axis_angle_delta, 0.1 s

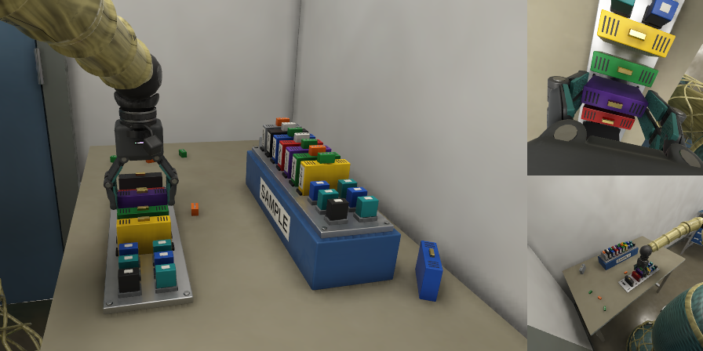R 524 -153 77, 0 0 -100, -100 -3 0, 89. Base. Camera 542 -950 435, 24 90 -37, 97 -24 5

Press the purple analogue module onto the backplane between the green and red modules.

position: -0.1 0.0 -0.3; gripper: 8.0
base: 0.0 0.0 0.0
